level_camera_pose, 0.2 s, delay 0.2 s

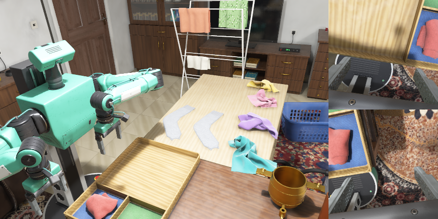R -432 685 607, 0 100 0, -46 0 -89, 100. L -275 675 889, 0 100 0, -46 0 -89, 105. Base. Camera 1668, -3 51 86, 100 7 0
R392671402500600500454500411100 L431669472500600500454500411105 B500500500

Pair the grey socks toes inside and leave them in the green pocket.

R392672401500600500454500411100 L432669471500600500454500411105 B502613501
